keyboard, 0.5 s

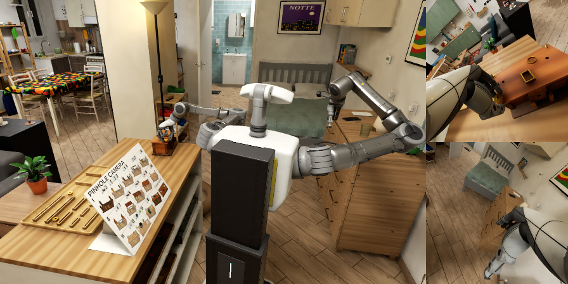R 607 482 1287, 0 100 0, 44 0 90, 104, tips 9 -10 133, 25 112 135, 7 113 135, -11 113 131. L -290 689 1516, 1 100 1, 100 -1 4, 24, tips 15 -31 134, 26 -72 135, 6 -71 135, -12 -46 61. Base. Camera 808, 0 42 91, 100 0 0

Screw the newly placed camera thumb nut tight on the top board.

L> a1 f1 w2 q50 thumb 0 1 0 ring 0 0 1
